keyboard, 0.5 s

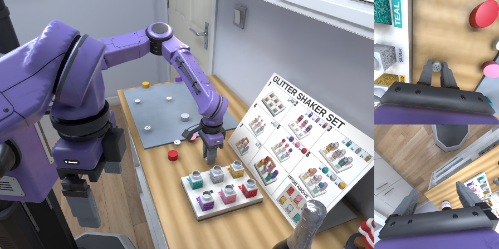R -130 331 279, 0 100 0, 9 0 100, 94. L 79 633 680, 0 100 0, -32 0 95, 24. Base. Camera 654, 0 59 81, 100 -1 0

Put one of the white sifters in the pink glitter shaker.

L> d18 r78 s74 x24
